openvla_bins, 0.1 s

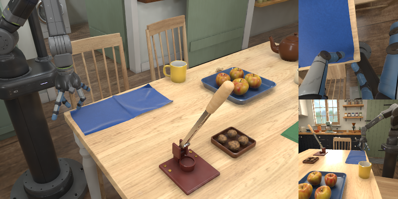R -309 24 1083, 4 86 51, -93 -16 33, 30, tips 0 -23 147, 114 0 129, 0 23 147, -115 0 129. Camera 603, -4 -86 -51

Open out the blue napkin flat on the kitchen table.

128 129 128 128 130 129 51 128 128 128 128 128 128 128 128 128 128 128 128
